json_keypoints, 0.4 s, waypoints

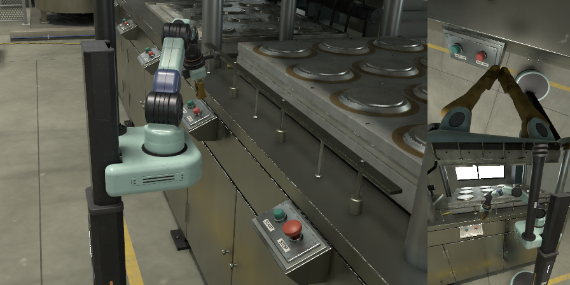R 270 388 982, 27 24 -93, 3 -97 -24, 0. Camera -204 -1202 1537, 29 87 -40, 95 -30 3
{"arm": {"points": [237.7, 359.1, 1094.3, 269.4, 397.9, 984.8, 269.9, 378.5, 979.9]}}

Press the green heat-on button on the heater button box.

{"arm": {"points": [195.4, 459.9, 1051.9, 243.4, 543.6, 979.8, 246.5, 528.5, 967.1]}}
